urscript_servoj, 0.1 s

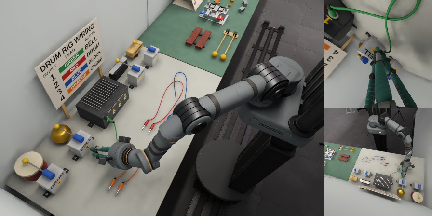R joints -69 14 86 66 88 -50 71, 608 506 58, 83 3 -56, -56 -2 -83, 17. Torso joints 830. Base. Camera 220 772 980, 22 -53 -82, -89 -46 7
servoj([-1.2044, 0.2477, 1.4969, 1.1595, 1.5312, -0.8745, 1.2309])
rq_move(222)
set_torso([0.830])
set_base([0.000, 0.000, 0.0000])

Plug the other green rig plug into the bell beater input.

servoj([-1.1812, 0.2390, 1.5102, 1.1167, 1.5412, -0.8562, 1.1867])
rq_move(255)
